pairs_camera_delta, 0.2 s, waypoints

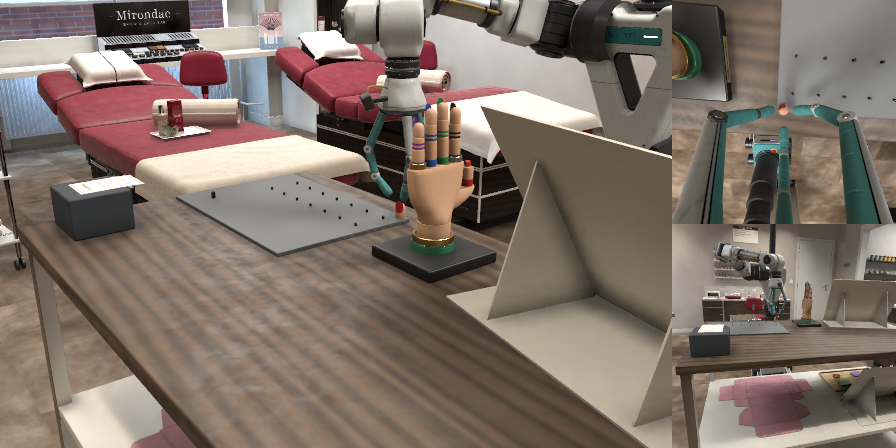R 117 -60 1277, 2 94 33, -16 -32 93, 32, tips 0 -22 200, 19 11 199, -19 11 200. Base. Camera 1285, -2 -94 -33

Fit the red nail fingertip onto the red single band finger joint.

position x=+0 y=+28 z=+10 rotation rx=-0.1 ry=+0.1 rz=-0.1 grip=+1 thumb thumb_x=+0 thumb_y=-1 thumb_z=+0 index index_x=+0 index_y=+0 index_z=+0 middle middle_x=+0 middle_y=+0 middle_z=+0 | base forward=-1 left=+0 turn_left=+0.0
